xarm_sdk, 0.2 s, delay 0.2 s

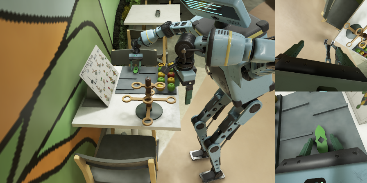R 479 -537 758, 19 64 -74, 95 -30 -1, 58. L 436 349 1176, 0 0 -100, 0 -100 0, 110. Base. Camera 726 1023 1749, -12 -78 -61, -98 20 -5
right.set_servo_cartesian([479.0, -536.7, 758.5, -179.0, -41.9, 71.8])
right.set_gripper_position(445)
left.set_servo_cartesian([435.5, 349.5, 1176.2, 180.0, 0.1, 0.1])
left.set_gripper_position(850)
base.move(0.0, 0.0, 0.0)

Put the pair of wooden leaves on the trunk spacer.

right.set_servo_cartesian([479.0, -536.7, 755.5, -179.2, -41.8, 71.9])
right.set_gripper_position(136)
left.set_servo_cartesian([435.1, 349.6, 1176.4, 179.9, 0.0, 0.1])
base.move(-0.1, -0.1, 0.0)
